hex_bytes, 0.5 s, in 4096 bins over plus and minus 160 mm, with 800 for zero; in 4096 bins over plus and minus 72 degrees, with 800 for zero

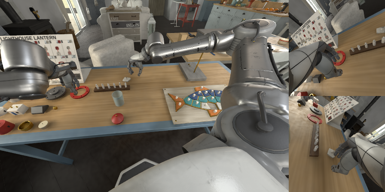R -60 375 541, -6 100 2, -90 -6 43, 35, tips 14 25 134, 25 76 135, 7 76 135, -11 44 71. L -338 327 345, 0 100 0, 44 0 -90, 35, tips 14 -25 134, 25 -76 135, 7 -76 135, -11 -43 71. Base. Head -26 48. Camera 437, 0 74 67, 100 0 0

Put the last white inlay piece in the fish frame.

898AFC9487FE7FD81DAA28008008008008008008008008008008008007FA801801800800800A79800800800800800800800800800800800800800800800800800
